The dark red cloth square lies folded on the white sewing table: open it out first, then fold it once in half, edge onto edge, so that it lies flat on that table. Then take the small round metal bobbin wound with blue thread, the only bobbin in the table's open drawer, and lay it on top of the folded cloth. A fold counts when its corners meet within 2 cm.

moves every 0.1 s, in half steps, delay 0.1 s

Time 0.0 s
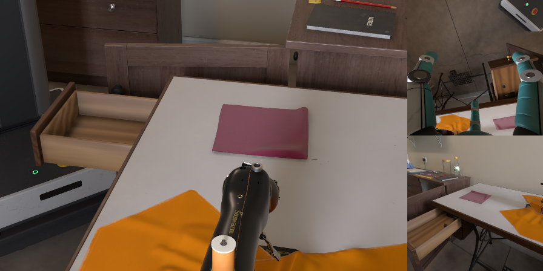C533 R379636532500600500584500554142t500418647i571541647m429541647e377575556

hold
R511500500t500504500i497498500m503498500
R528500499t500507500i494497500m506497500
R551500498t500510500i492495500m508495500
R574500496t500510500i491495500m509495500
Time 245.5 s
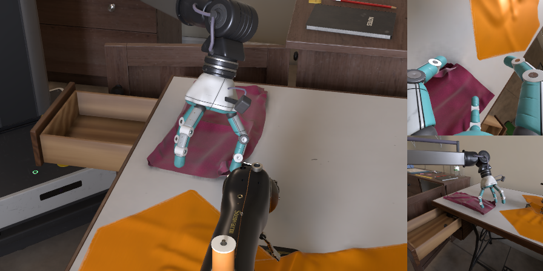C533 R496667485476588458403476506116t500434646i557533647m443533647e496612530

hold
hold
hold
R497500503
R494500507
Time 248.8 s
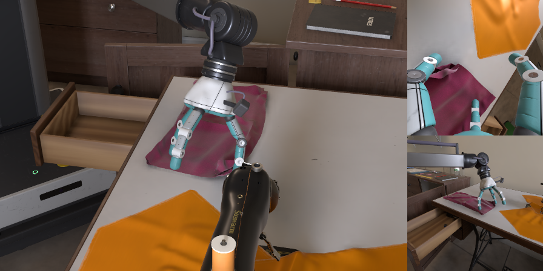C533 R495668486475587457403475506136t500425646i565538647m433540646e496614531

Rm497499499
R500494500m498498500e497494503
R500484500e497486503
R498482501m502498500e499484503
Rm504499501
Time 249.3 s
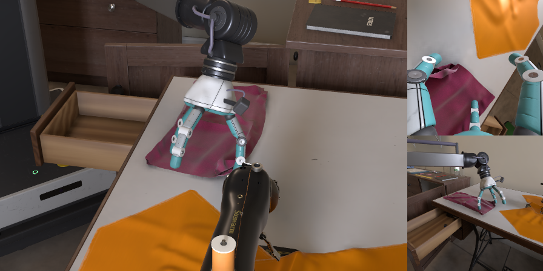C533 R496666486475587457403475506137t500425646i565538647m430538646e496613532

Rm504500501
hold
hold
R499500503502500499500t500502500i498499500m502499500
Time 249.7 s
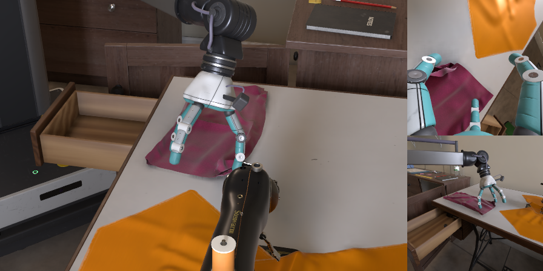C533 R495665486475587457403475506135t500425646i565538647m434538647e496612532

R496502506t500505500i495497500m505497500
R493504509504500500500t500506500m507496500
R493504509t500503500i496498500m504498500
R492502507504500500500t500502500i496498500m504498500
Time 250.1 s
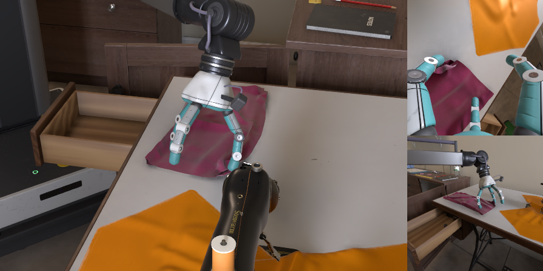C533 R494666488475588459403475506122t500431646i560535647m441534647e494612532

R494502507504500500500
R497502503t500502500
Rt500501500
Rt500505501i491495501m508495501
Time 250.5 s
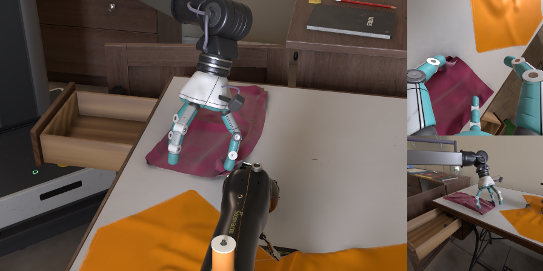C533 R493666489475588461403475505117t500433647i557533647m443533647e494612532

Rt500501500i499499500m501500500
Rt500502500i498498500m502499500
Rt500500499i504502499m497502499
hold
R500502500t500499500
R500504500i501501500
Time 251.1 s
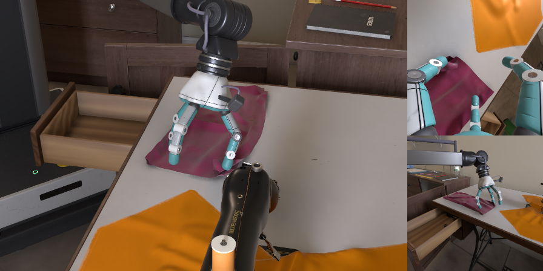C533 R493666489475588461403475505113t500435646i556532647m445532647e494612532

R500506500m499500500
R498508501
R498510501
R500510500
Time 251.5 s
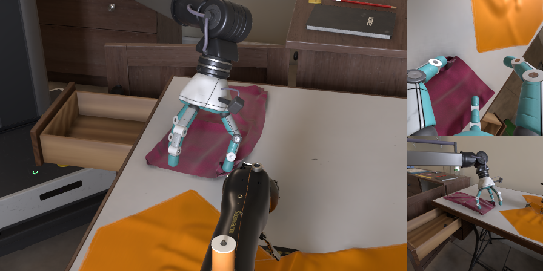C533 R493667489475588461403475505115t500434647i557533646m444532647e494613532

R500508500
R500500500e500498500
hold
R499498498
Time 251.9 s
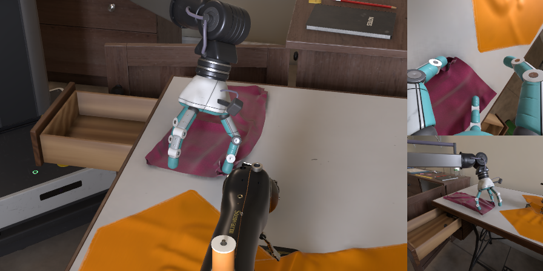C533 R493669489476589461403476506114t500435646i557533647m444533646e493614532

hold
hold
R502500495498500501500t500497500i502501500m498501500
R503498492t500493500i505503500m495503500
R503498492498500501500t500489500i507504500m492505500
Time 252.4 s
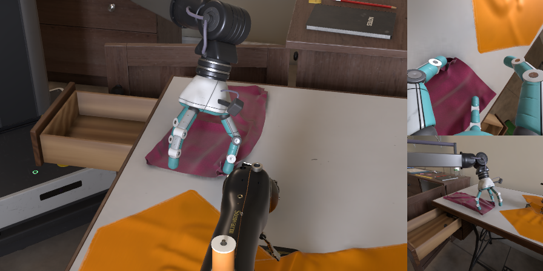C533 R494668488476588460403476505120t500432647i559534647m441534646e494614532

R502498495498500501500t500487499i509505500m489506500
R500498496496500502500t500486498i507504500m488506499
R498496496t500490498m489505498
Rt500496499m491502498
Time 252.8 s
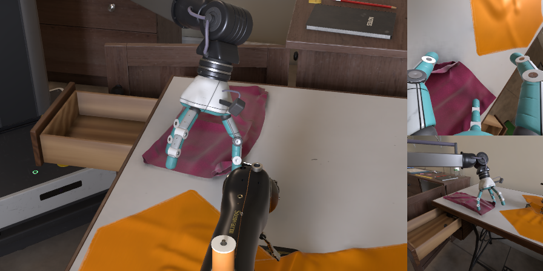C533 R494668487475588459403475506142t500416645i568539647m430542646e494614532

R497498499498500501500t500504501
Rt500506502m502498501
Rm505498501
Rm505498501
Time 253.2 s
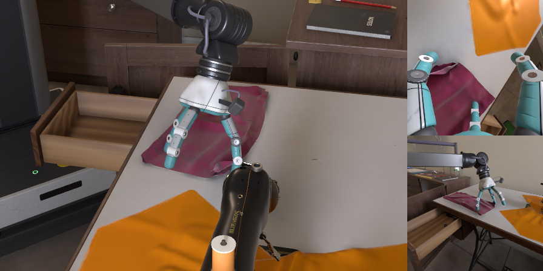C533 R493667487475587458403475506142t500420647i568539647m429541646e494614532

R500496500
R500488500e501490502
R500488500e501488502
hold
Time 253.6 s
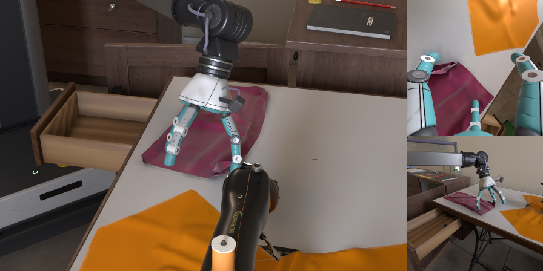C533 R493666487475587458403475506142t500421647i568539647m431540646e494612532

hold
R503502501i499499500m502499500
R506502504502498499500t500504500i496498500m505497500
R508502503t500508500i493496500m507496500
R506502504502498499500t500510500i491495500m504497500
